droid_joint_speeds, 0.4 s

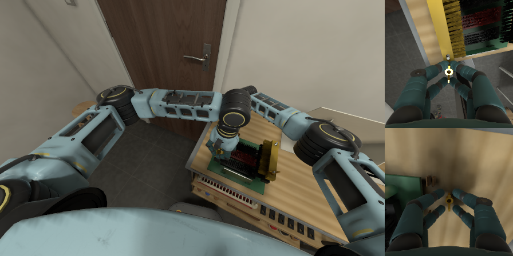R joints 73 13 -89 48 -100 76 -136, 589 -121 32, 0 0 -100, 99 -13 0, 14, tips 18 -15 131, 19 15 131, -19 15 131, -19 -15 131. L joints 77 11 -81 108 80 -99 157, 346 -41 179, 0 0 -100, -46 -89 0, 0, tips 19 8 130, 19 -7 131, -19 -8 131, -19 7 131. Torso joints 682. Base. Head 11 54. Camera 126 14 612, 57 12 -81, 20 -98 0

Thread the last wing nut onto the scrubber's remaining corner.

[0.00, 0.00, 0.00, 0.00, 0.00, 0.00, 0.00, 1.00, 0.000, 0.019, 0.000, 0.000, -0.015, 0.000, 0.000, -0.015, 0.000, 0.000, 0.015, 0.000, 0.00, 0.00, 0.00, 0.00, 0.00, 0.00, 0.00, 1.00, 0.000, 0.000, 0.000, 0.000, 0.000, 0.000, 0.000, 0.000, 0.000, 0.000, 0.000, 0.000, 0.000, 0.000, 0.000, 0.000, 0.00, 0.00]
